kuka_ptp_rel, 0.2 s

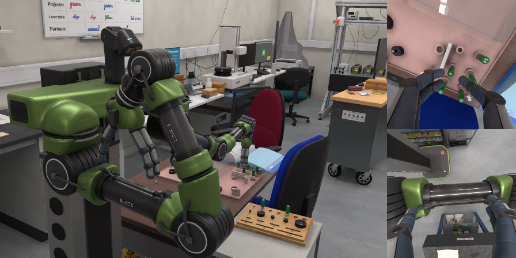R joints 2 78 132 2 111 -1, 252 -228 1261, 0 0 -100, 100 0 0, 126, tips 0 -75 146, 12 74 147, -12 74 147. L joints 85 55 47 -11 -70 -160, 128 937 833, 3 -10 -99, -25 96 -10, 26, tips 0 22 146, 12 -21 146, -12 -21 147. Torso joints 469. Base. Camera 745 -840 1586, -45 84 -29, 88 48 3

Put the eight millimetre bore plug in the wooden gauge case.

L: PTP_REL {A1 -0.03, A2 -0.38, A3 -2.67, A4 -0.25, A5 2.98, A6 0.68}
L: GRIP(25.6)
